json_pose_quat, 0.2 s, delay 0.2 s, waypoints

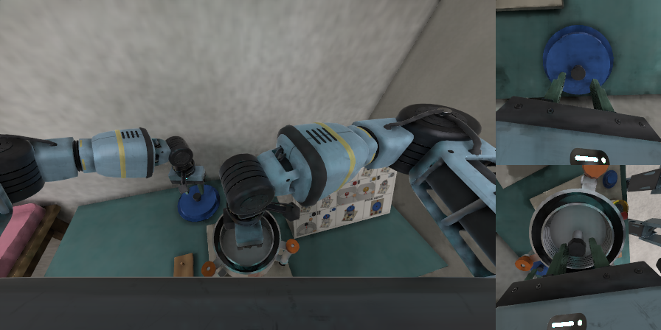R 294 3 223, 1 0 -100, -99 -13 -1, 40. L 505 208 92, 0 0 -100, 2 100 0, 47. Base. Camera 145 0 635, 67 0 -74, 0 -100 0
{"right": {"position": [0.294, 0.003, 0.223], "rotation": [0.003, -0.752, 0.659, -0.004], "gripper": 0.040}, "left": {"position": [0.505, 0.208, 0.092], "rotation": [0.001, -0.010, -1.000, -0.002], "gripper": 0.047}, "base": [0.000, 0.000, 0.000]}

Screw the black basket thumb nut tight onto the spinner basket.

{"right": {"rotation": [0.000, -0.885, 0.465, -0.006], "gripper": 0.039}, "left": {"position": [0.506, 0.208, 0.093], "rotation": [-0.002, -0.013, -1.000, 0.000]}}
